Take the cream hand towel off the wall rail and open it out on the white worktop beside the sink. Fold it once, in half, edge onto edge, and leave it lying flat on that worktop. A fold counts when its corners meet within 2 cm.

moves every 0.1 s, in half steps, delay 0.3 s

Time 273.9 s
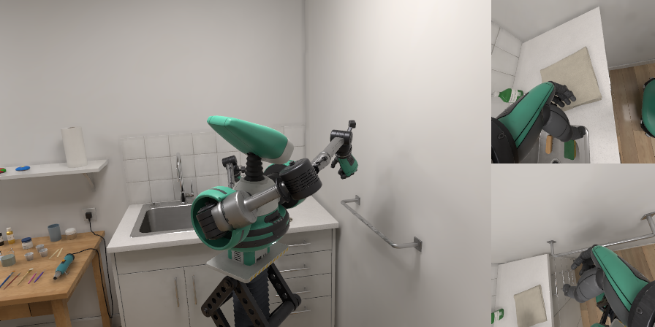C514 R590597588471554579579560488021t515522624i515572625m506544574r490540566l478539560e534573485 L484655686478596483424472442057t515490625i521418626m504417626r487416622l472415609e483648614

hold
hold
hold
hold
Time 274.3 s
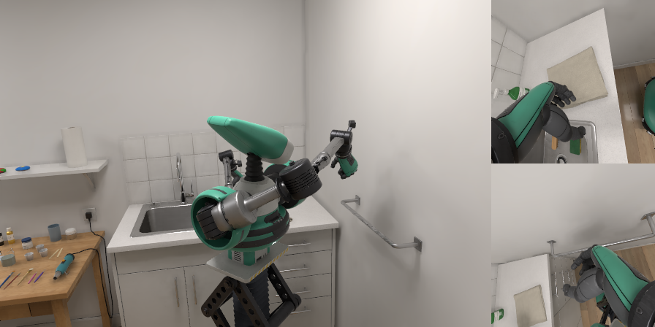C514 R589597588471554579579560488021t515522624i515572625m506544574r490540566l478539560e534573485 L481649690478596483423473442058t515490625i521418626m504417626r487416622l472415609e481643618

hold
hold
L500502500
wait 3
L498504509501496499500t500495500i500505500m500505500r500505500l500504500
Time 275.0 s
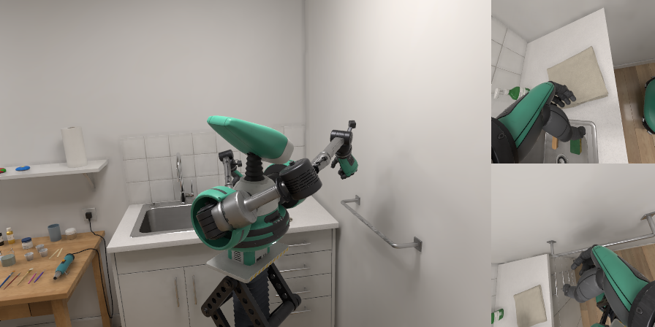C514 R590597588471554579579560488021t515522624i515572625m506544574r490540566l478539560e534573485 L481649690478596483424473442058t515490625i521418626m504417626r487416622l472415609e481643618

L497510521503492497500e512508514
L495518544508488494500i500505500m500505500r500505500l500504500e525514526
L494528560512484492500t500496500i500506500m500505500r500505500l500504500e525512529
L492534571514480491500t500496500i500506500m500506500r500505500l500504500
L492536574514478491500t500496500i500506500m500506500r500505500l500504500
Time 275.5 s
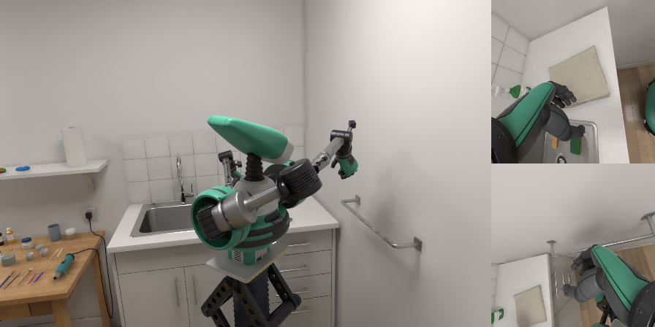C514 R590597588471554579579560488021t515522624i515572625m506544574r490540566l478539560e534573485 L480650691479596484425473440053t515487625i521420626m504420626r487419622l472418610e482643619

L491534575517478491500t500496500i500506500m500506500r500505500l500504500
L491536575517478491500t500495500i500506500m500506500r500505500l500504500
L491536575517478491500t500495500i500506500m500506500r500505500l500504500
L491536575517478491500t500495500i500506500m500506500r500506500l500505500
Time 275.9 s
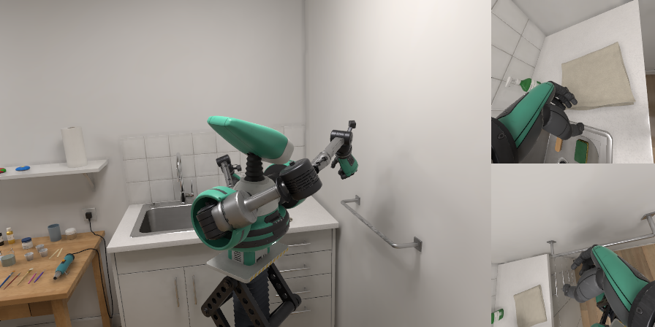C514 R590597588471554579579560488021t515522624i515572625m506544574r490540566l478539560e534573485 L479657706489599490433485428039t515482625i521428626m504427626r487426622l472423609e487644625

L491536575517478491500t500495500i500506500m500506500r500506500l500505500
L491534575517478491500t500494500i500506500m500506500r500506500l500505500
L490532573517478491500t500494500i500507500m500506500r500506500l500506500e511478529
L490530567515480492500t500494500i500507500m500506500r500506500l500506500e508472527
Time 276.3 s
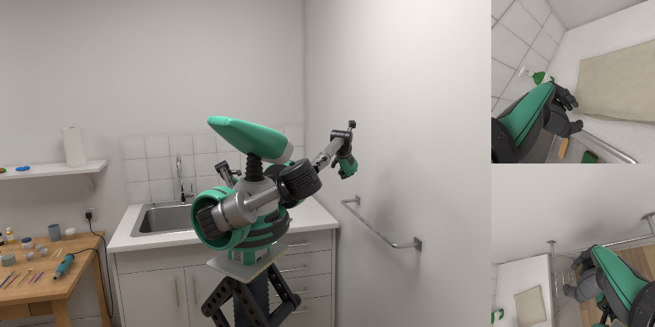C514 R590597588471554579579560488021t515522624i515572625m506544574r490540566l478539560e534573485 L477665722497600499444497417026t515476625i521436626m504435626r487433622l472429609e491643630

L492524550511484494500t500494500i500507500m500506500r500506500l501506500e507476522
L494514533508490497500t500494499i500506499m500506499r500506500l501506500e505482515
L496506516t500494500m500505500r500506500l500506500
L499500507503498500500t500495500m500503500r500505500l500506500
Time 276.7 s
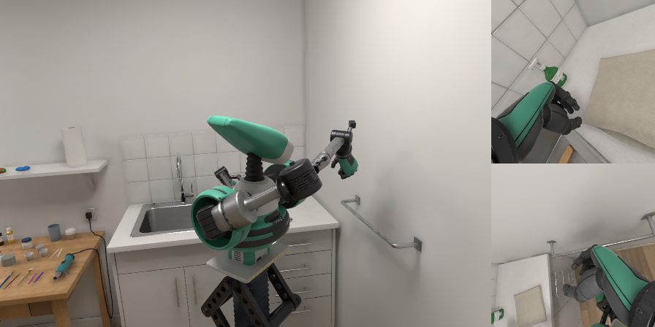C514 R590597588471554579579560488021t515522624i515572625m506544574r490540566l478539560e534573485 L476672737504600508458509410011t515469625i521444626m504443626r487440622l472436610e494638637

L499500501t500495500l500505500
Lt500494499
L500500497t501488496i499506498m500503498
L504508496t503475488i498514494m501507496
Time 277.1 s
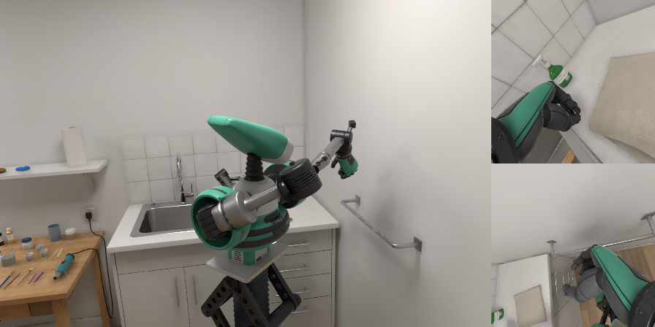C514 R590597588471554579579560488021t515522624i515572625m506544574r490540566l478539560e534573485 L476674742506599512462513409000t515462625i521450625m504449626r487448622l472444610e495635639

L507518493t502483493i498511496m501505498
L509532487t502493498i499506498m500502500e492524479
L513540482t501501500i501503499m499500500
L515544481
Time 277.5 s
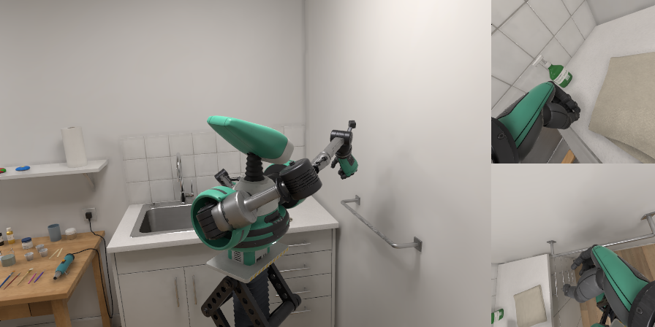C514 R590597588471554579579560488021t515522624i515572625m506544574r490540566l478539560e534573485 L476675742506599512462514408000t514457623i521449626m504451625r487449622l472447610e495636639

L515542484i500502499
L511536485i500502499m501500500
L508524488
L504512493
